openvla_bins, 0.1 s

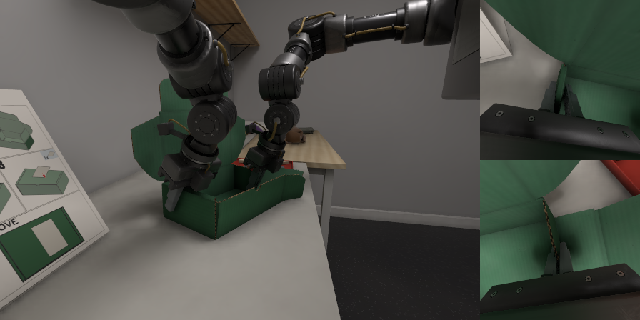R 33 73 715, -32 84 44, 62 -17 77, 2. L -134 89 550, -42 77 48, 63 -13 77, 17. Base. Camera 1052, 1 -97 -22

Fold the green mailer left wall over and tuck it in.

128 128 128 128 128 128 1 128 130 128 126 128 129 27 128 128 128
